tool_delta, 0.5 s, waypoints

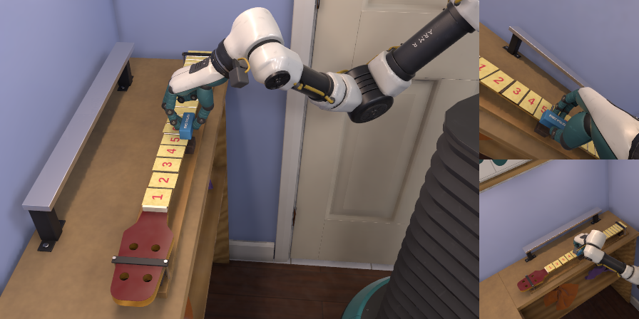R -102 553 735, -14 99 0, -99 -14 9, 17, tips 15 31 124, 25 62 125, 7 63 125, -10 43 56, -22 42 51. Base. Camera 617, 0 66 75, 100 0 0

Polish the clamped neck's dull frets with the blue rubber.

R500536507501500500485t502519494i499491497m499491497r500500500l500500500 B500500500
